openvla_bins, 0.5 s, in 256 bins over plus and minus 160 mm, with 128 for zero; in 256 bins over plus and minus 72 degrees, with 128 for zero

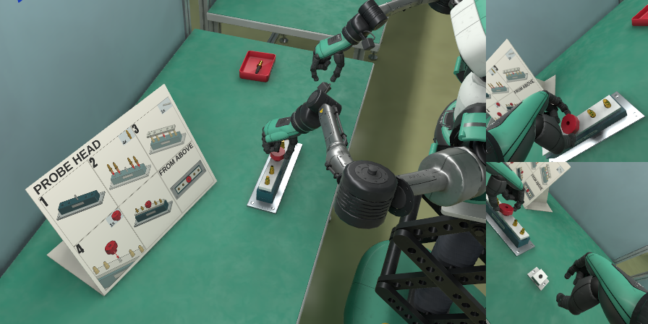R 236 -244 1492, 0 70 71, -100 -4 4, 19, tips 15 23 124, 15 71 126, 6 43 74, -10 41 66, -21 39 59. L 91 -27 1355, -1 70 71, 95 24 -22, 20, tips 11 -22 124, 19 -70 125, 6 -44 70, -10 -40 62, -22 -41 56. Base. Camera 1036, 0 -70 -71

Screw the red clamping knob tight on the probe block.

128 128 128 128 128 128 49 128 128 128 128 128 128 128 128 128 128 128 128 128 128 128 128 128 128 128 128 128 13 120 135 130 136 121 131 128 128 128 128 128 128 128 128 128 128 128 128
